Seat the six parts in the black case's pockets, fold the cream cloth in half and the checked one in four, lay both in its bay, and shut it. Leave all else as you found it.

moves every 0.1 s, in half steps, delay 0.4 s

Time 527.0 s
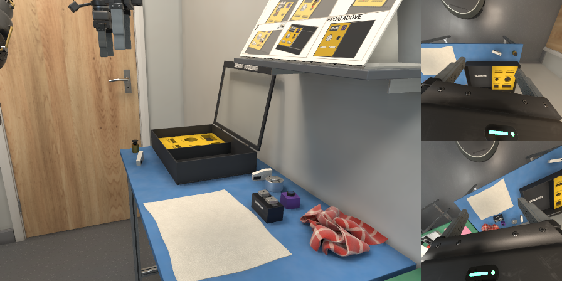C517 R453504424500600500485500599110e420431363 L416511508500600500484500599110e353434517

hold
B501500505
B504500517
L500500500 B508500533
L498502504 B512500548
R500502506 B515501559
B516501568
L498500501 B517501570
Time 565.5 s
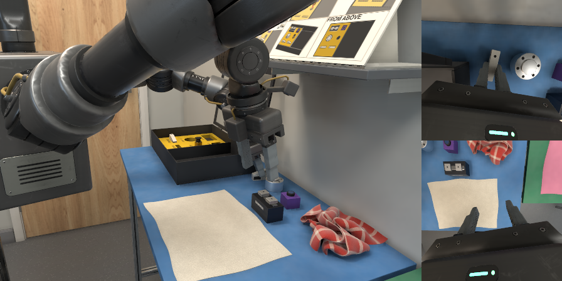C517 R525560387522597514555500417060e509486317 L543605489534594506518500402015e461521494

L437420509499480502500
L438426514499472502500
L441436521499468502500
L436452535499458502500
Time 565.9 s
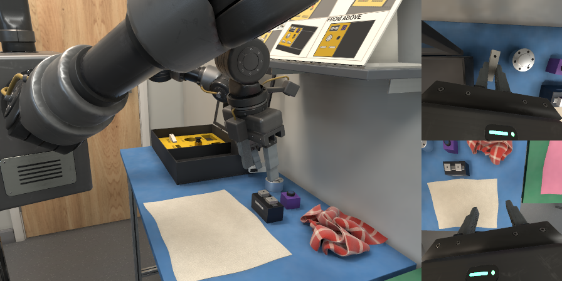C517 R525560387522597514555500417060e509486317 L539596489534594507518500402015e458512501

L429468549499446502500
L414486568502430501500e470464531
L402500584501416503500e469456525
L396510592501406503500e470456521
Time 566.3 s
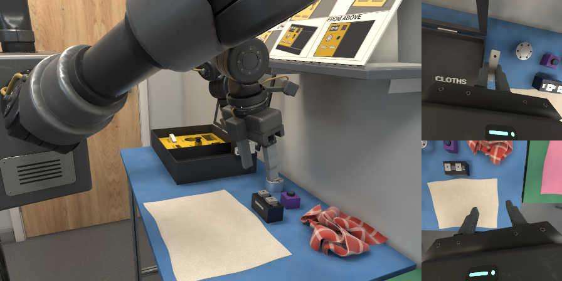C517 R525560387522597514555500417060e509486317 L527581492533594512534500406015e452499510

L396516592499404502500e472466520
L394520595502402501500e471482529
L393522597502404501500e470488535
L394524595499408502500e466500547
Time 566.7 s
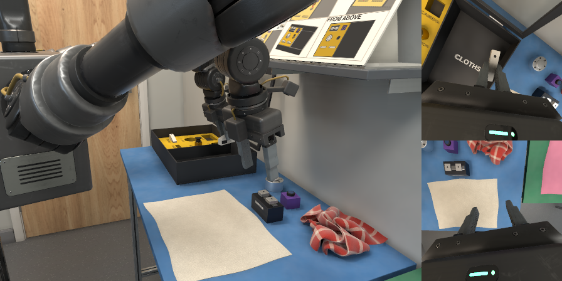C517 R525559387522597514555500417060e509486317 L511577504525594525571500430015e446492517

L395526594499416502500e460510560
L406530584499434502500e460520565
L425532570502454501500
L447534551502474501500
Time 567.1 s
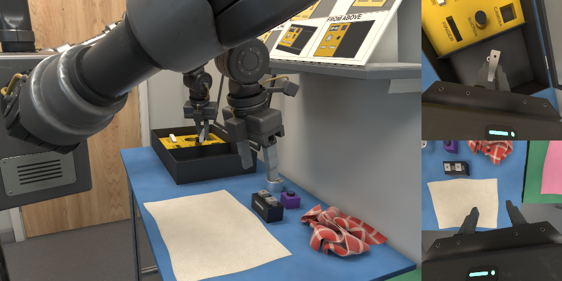C517 R525560387522597514555500417060e509486317 L494580520508594534598499479015e440487523

L468534534
L485532516
L493526507
L499514502
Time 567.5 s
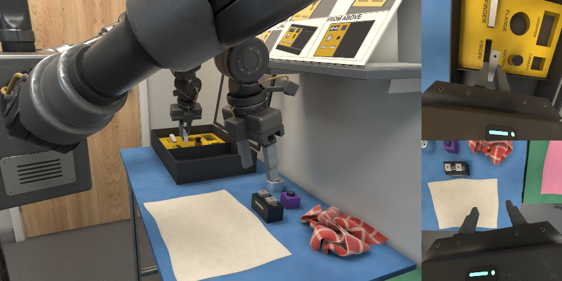C517 R525559387522597514555500417060e509486317 L473586539489594532594500534015e432490535

L500506500
hold
hold
hold
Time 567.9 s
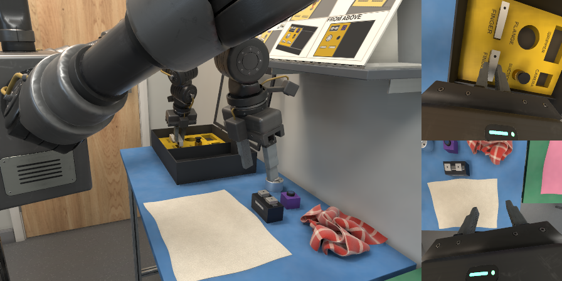C517 R525560387522597514555500417060e509486317 L468593544487594532593500538015e430494539

L500502500
L500506500
L500510500
L500510500
L499512502
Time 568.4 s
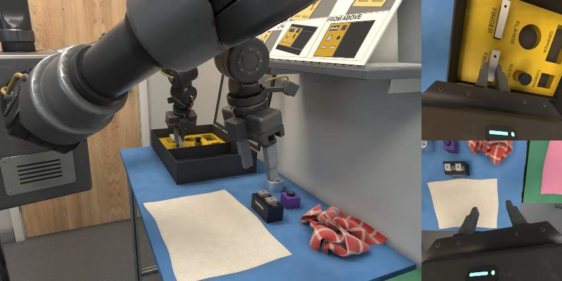C517 R525560387522597514555500417060e509486317 L468594544487594532593500538015e430495539

L499512502
L498512499
L498512499
L500512500
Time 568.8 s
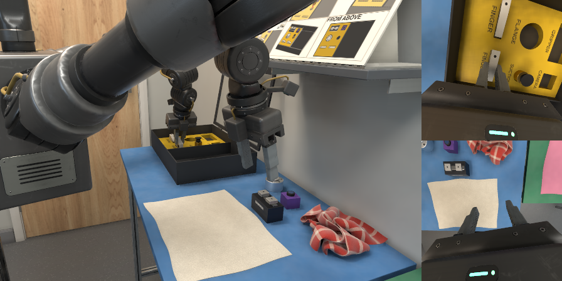C517 R525560387522597514555500417060e509486317 L468595544487594532593500538015e431496539

L500512500
L500508500
hold
hold
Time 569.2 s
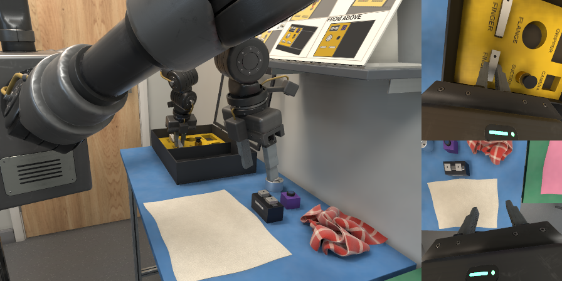C517 R525559387522597514555500417060e509486317 L468598544487594532593500538015e431498540

L500502500499500502514
L500502500499500502510
hold
hold
hold
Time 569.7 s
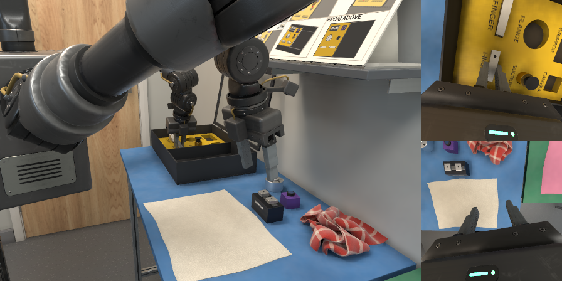C517 R525559387522597514555500417060e509486317 L468599544487594532593500538015e431499540

hold
L499492502
L499474502
L504460498
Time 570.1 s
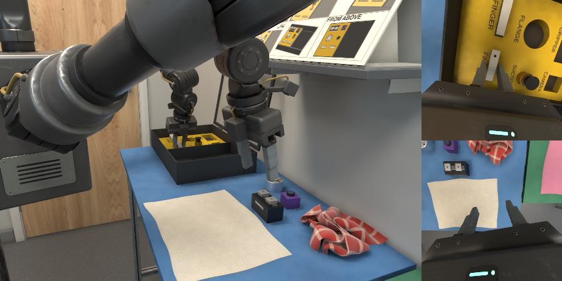C517 R525560387522597514555500417060e509486317 L468599544487594532593500538025e432499540

L508454491
L525458476503508499500
L548464460503520499500e531474453
L573472440504542501540e546476434
L592476426508566503540e551478423
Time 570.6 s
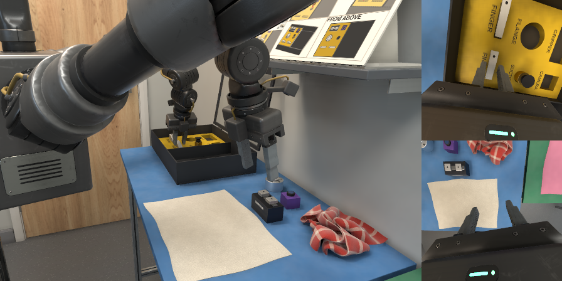C517 R525560387522597514555500417060e509486317 L469595544487594532593501538025e431496539

L603480417509584501540e546480423
L604484418511592498540e535482432
L600486420511596495540e524482446
L598486421509596494531e514488464
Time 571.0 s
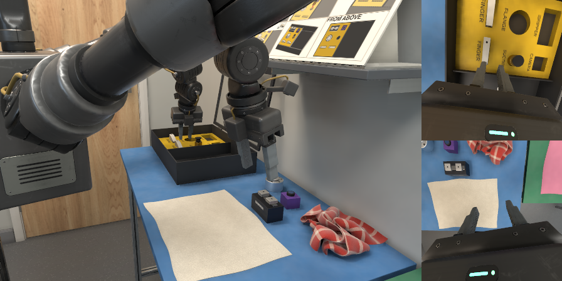C517 R525559387522597514555500417060e509486317 L477588537491593535597500525025e435491532

L595488421507596493500e508504491
L595488421507596493500e504512505
L594490419507596490500e502512508
L594492416505596489500e503512507
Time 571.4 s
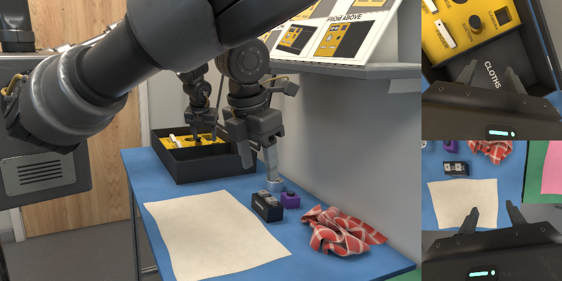C517 R525560387522597514555500417060e509486317 L497584520515590540594500465069e443487517

L591498416500594488500e506522509
L589510415500590488500e514536504
L588528417498584489500e526554493
L594546416498580489500e536582485
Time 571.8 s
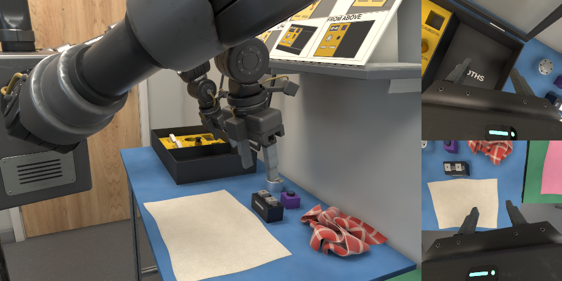C517 R525560387522597514555500417060e509486317 L516582504541588526553501415086e445489515

L588554424497564491500e545598472
L576554435497538493500e542594458
L557540454e534576455
L538530468e525560462
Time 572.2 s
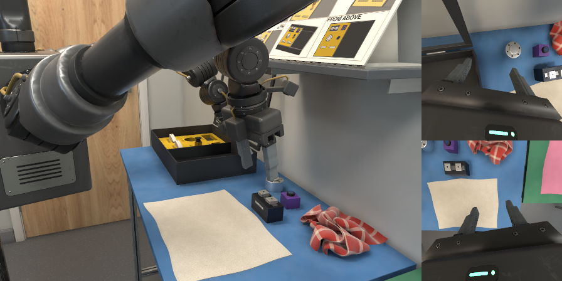C517 R524559387522597514555500417060e509486317 L534584487554584497494500400086e448495514

L523518484
hold
hold
hold
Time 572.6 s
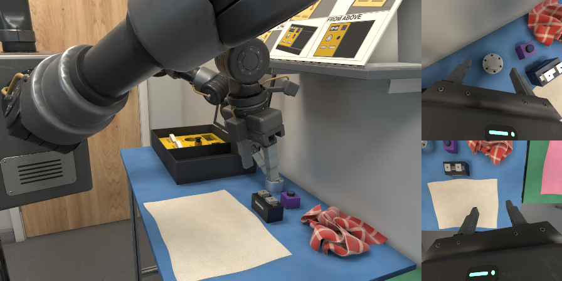C517 R525560387522597514555500417060e509486317 L549594474553582480464500407086e456512507

L500500500
hold
hold
L500522500
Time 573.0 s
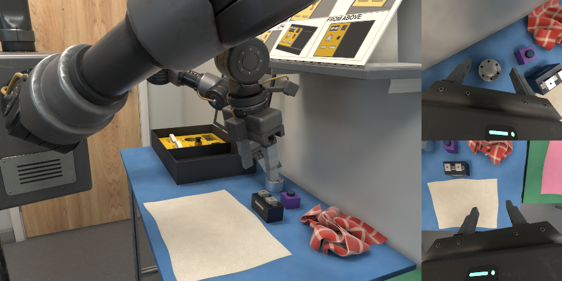C517 R525560387522597514555500417060e509486317 L552596472554582480465500406086e458517503

L501542498
L499546497e504542498
L500532500500500500460e502532501
L499516502500500500460e500522500
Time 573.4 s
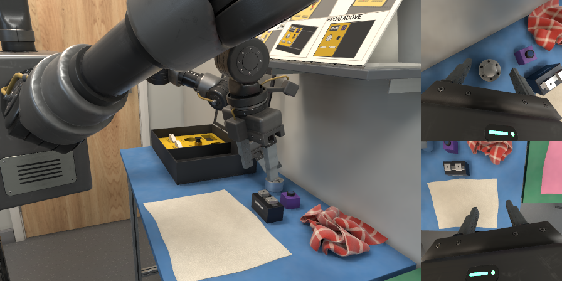C517 R525560387522597514555500417060e509486317 L552596472554582480465500406086e458517503

L500506500500500500460e501506498
L498500499500500500471e500502500
hold
hold
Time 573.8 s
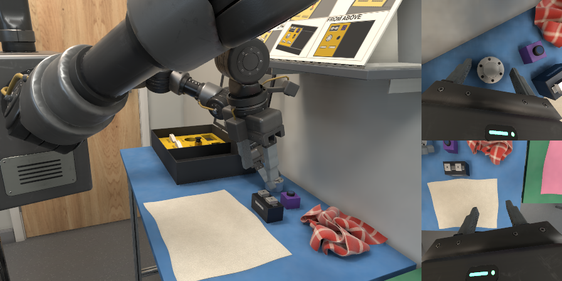C517 R525560387522597514555500417060e509486317 L552604472554582480465500406078e459523503

L500498500
hold
hold
hold
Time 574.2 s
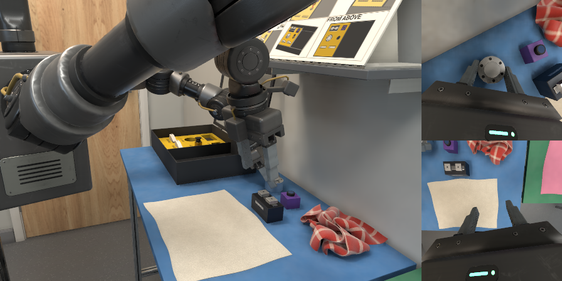C517 R525560387522597514555500417060e509486317 L552604471554582480465500406055e459525503

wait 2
L500496500
L499484502
L494466506
L482444517
L467428531500496500500
L451414552500486500500
L440410566500474500500
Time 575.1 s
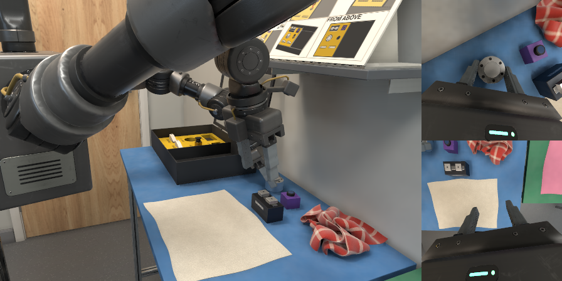C517 R525560387522597514555500417060e509486317 L552604471554582480465500406055e459524503

L436418572500468500500
L434436574499466502500
L434458586499462502500e449450555
L428474601500456500500
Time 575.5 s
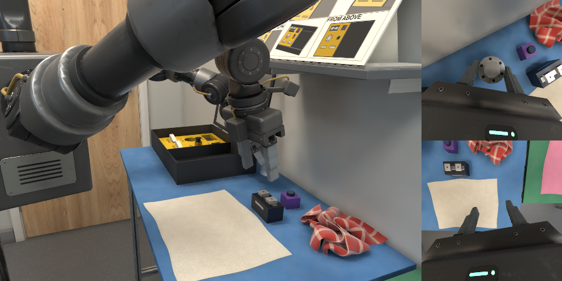C517 R525560387522597514555500417060e509486317 L547591477555582482469500405055e454513512

L422488614502452501500
L418496621502448501500
L416502624500446500500e446484553
L415504626500446500500e446486549
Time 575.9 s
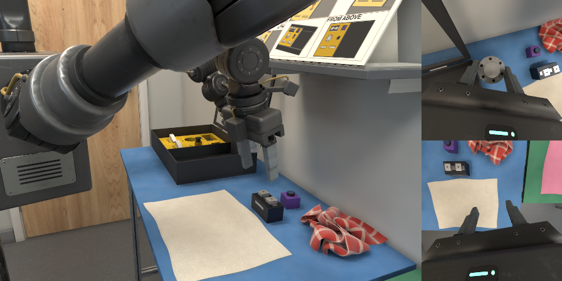C517 R525560387522597514555500417060e509486317 L534578492557582495491500400055e444500525

L415504626500446500500e450490544
L414504628501448503500e448494542
L414504628502450501500e446496541
L415508626500452500500e446502541
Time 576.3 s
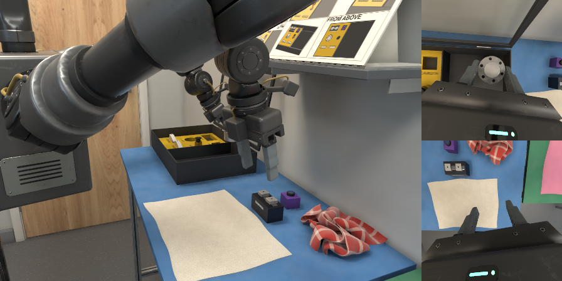C517 R525559387522597514555500417060e509486317 L519576515556582514525500403055e433496537

L416516620500456500500e446510541
L417522618500460500500e444516542
L426534605502472501500e446526541
L436542590500482500500e448532540
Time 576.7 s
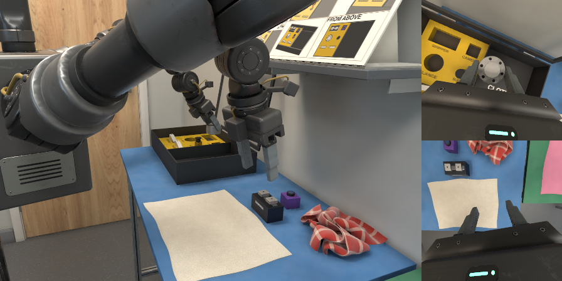C517 R525560387522597514555500417060e509486317 L502577540547582533557500418055e422494546

L453548565
L468546541500496500500
L485538519
L494528508e496528509
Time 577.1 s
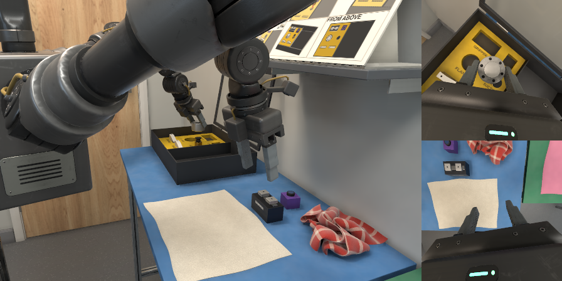C517 R525560387522597514555500417060e509486317 L486582562537582544576500435055e411497554

L499514502
hold
hold
hold
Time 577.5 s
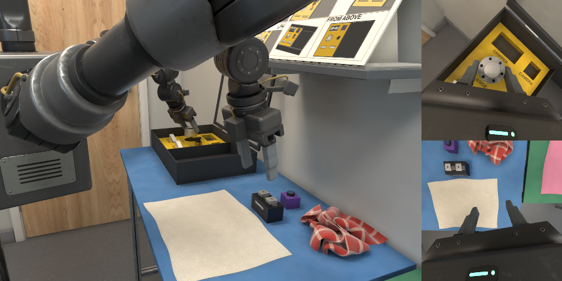C517 R525559387522597514555500417060e509486317 L479591572535582545579500439055e405504559

hold
L501500498
L500504500
L500508500
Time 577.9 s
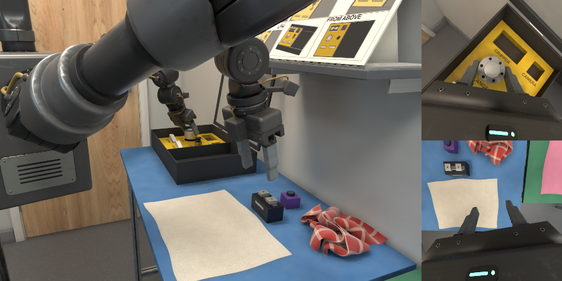C517 R525559387522597514555500417060e509486317 L479593573535582545579500439055e404506560

L498510499
L498510499
L500510500
L500510500
L498512499
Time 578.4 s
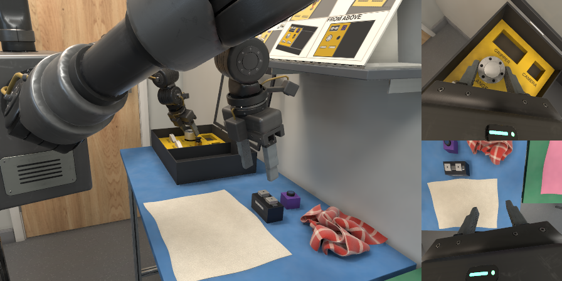C517 R525560387522597514555500417060e509486317 L479594573535582545579500439055e405507560

L498512499
L498512499
L500508500
L501504498
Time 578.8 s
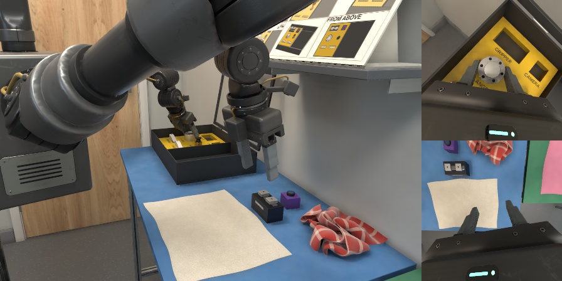C517 R525559387522597514555500417060e509486317 L479596573535582545579500439055e405508560

hold
hold
L500504500499500502514
L500504500499500502510
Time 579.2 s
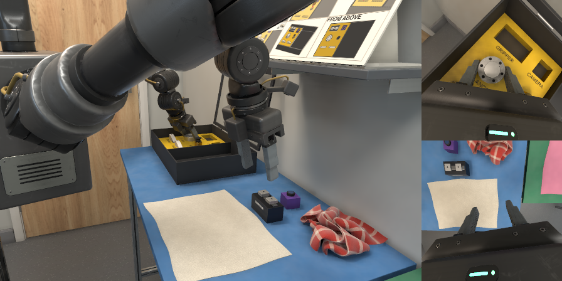C517 R525559387522597514555500417060e509486317 L479598573535582545579500439055e406510560

hold
hold
hold
hold
L500502500500500500500
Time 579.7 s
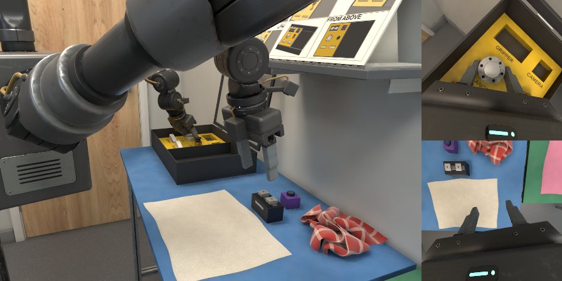C517 R524559387522597514555500417060e509486317 L479598573535582545579500439058e406510560

L500486500
L501468498
L509452487
L514448471500500500540
L528446447500504500540
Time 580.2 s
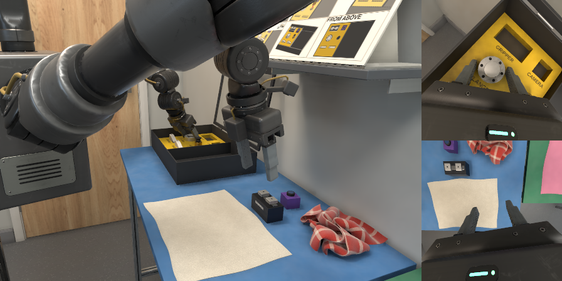C517 R524559387522597514555500417060e509486317 L479599572535582545579500439065e406510561

L538452424500508500540e545458465
L547462407500510500540
L553474394502512501531
L559484385500516500500
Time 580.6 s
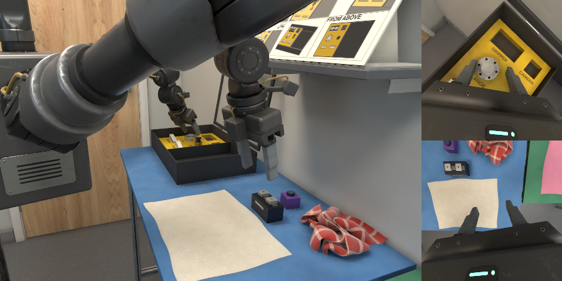C517 R524559387522597514555500417060e509486317 L481591570535582545579500438065e406505559

L560492384500516500500
L558494383500516500500e576488432
L559496381500516500500e576488425
L556494386500514500500
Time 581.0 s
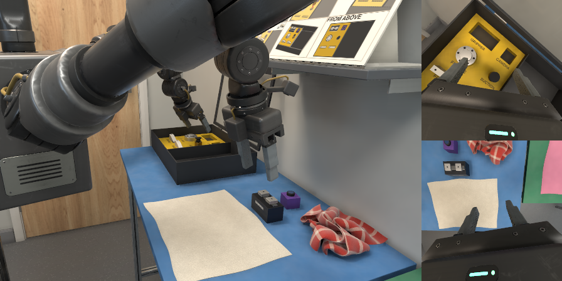C517 R525559387522597514555500417060e509486317 L489583553538582543575500433108e417498551

L549496396500510500500
L541498417
L529498438
L515498467
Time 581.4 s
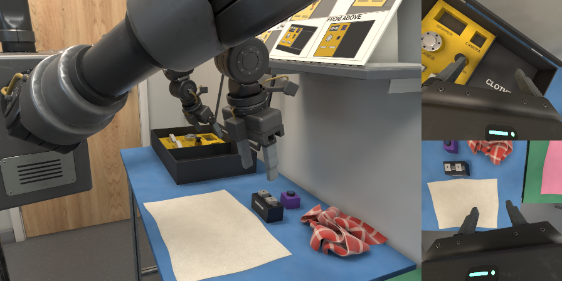C517 R525559387522597514555500417060e509486317 L501581529543582538567500426110e432496538

L505498489
L500500500
hold
hold
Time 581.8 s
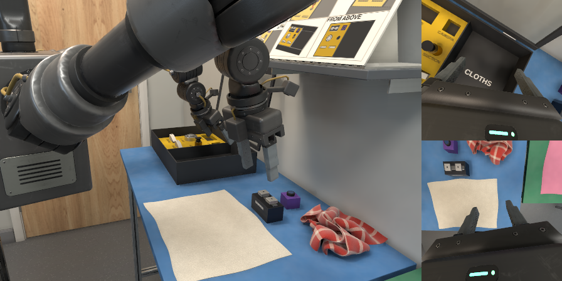C517 R525560387522597514555500417060e509486317 L509581512544582537564500423110e442496525

B500500496
B500500483
B500500466
R499500494 L502498497 B500500450
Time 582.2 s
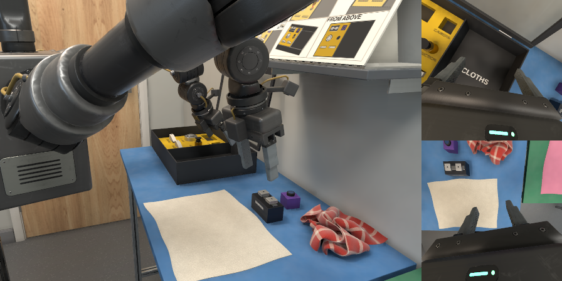C517 R525559387522597514555500417060e509486317 L510581510544582537564500423110e443496524

B500500439
L503498495500502500500 B500500433
L499500497 B500500435
B500500439
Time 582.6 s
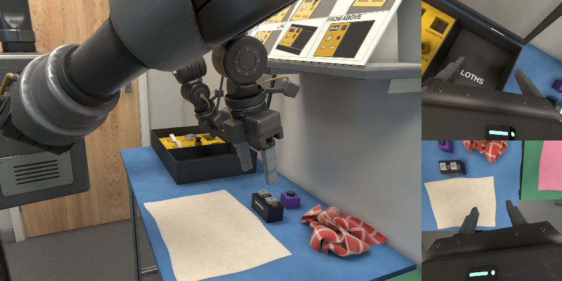C517 R523559381522597513551500414060e504486311 L515581505546582534560500420110e448496522

B500500451
B500500466
L501500504 B500500483
R501498504 L500500506
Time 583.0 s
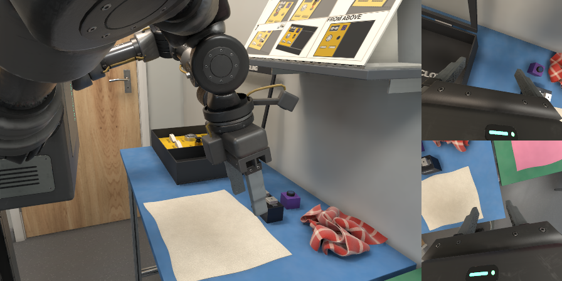C517 R515560355524597509534500406060e483486291 L530581478552582524543500410110e468497508

L498500508500498500500
R501500504
hold
hold
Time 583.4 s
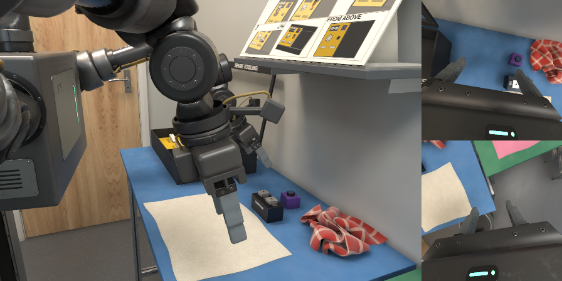C517 R508560341525597506524500403060e469486281 L537581462554582519533500405110e479497499

L500500498
hold
hold
hold
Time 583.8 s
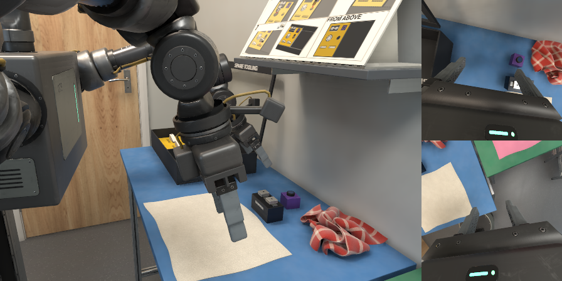C517 R508560342525597506524500403060e470486282 L536581464554582519534500406110e478496499

hold
L502510474
L504520448
L508534416
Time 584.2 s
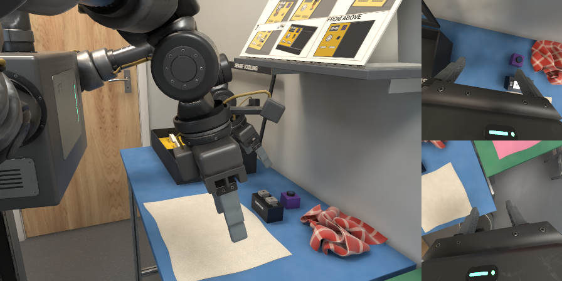C517 R508560342525597506524500403060e470486282 L537581463554582519534500406110e478497499

L512538400
L512538400
L509534414
L505524437
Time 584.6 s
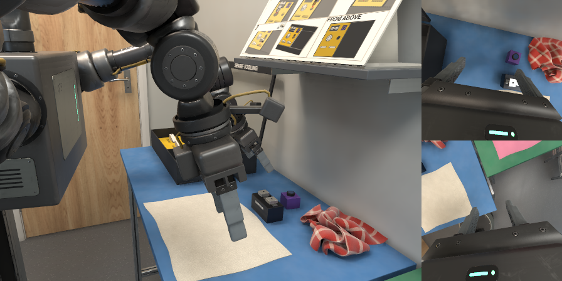C517 R508559342525597506524500403060e470486282 L537583457554582519534500406110e480498495

L504516458
L501508478
hold
hold
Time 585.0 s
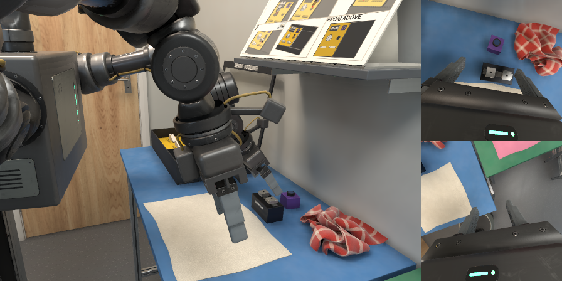C517 R508560342525597506524500403060e470486282 L539591438554582520534500406110e483506476

hold
hold
hold
L502520500
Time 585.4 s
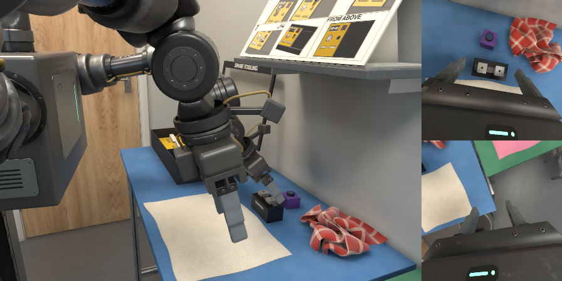C517 R508560342525597506524500403060e470486282 L540592434554582520534500406110e484508470

L502538500500498500500
L502548500
L500546498
L499536498e502520492
L498524500500500500463
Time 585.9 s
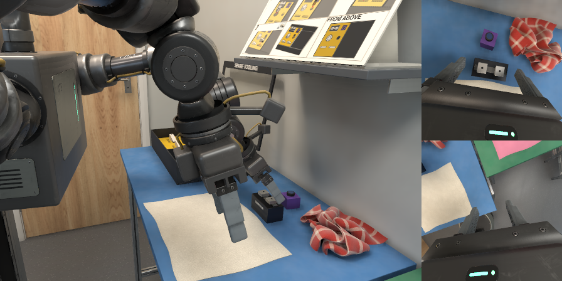C517 R508560342525597506524500403060e470486282 L540593434554582519534500406110e484509471

L500510500
hold
hold
hold
